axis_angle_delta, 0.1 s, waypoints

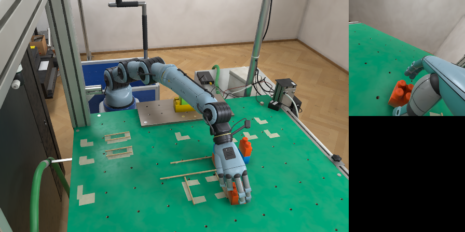R 1219 337 56, 15 19 -97, 98 -12 13, 87, tips 18 3 148, 29 108 149, 7 108 149, -12 48 79, -25 47 71. Camera 1792 -42 815, -78 20 -59, 23 97 3

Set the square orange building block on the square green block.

position: 0.0 0.1 -2.4; rotation: 0.05 0.05 1.00 0.3; gripper: 8.6; thumb: 0.0 0.1 0.0; index: 0.0 0.0 0.0; middle: 0.0 0.1 0.0; ring: 0.0 0.0 0.0; little: 0.0 0.0 0.0
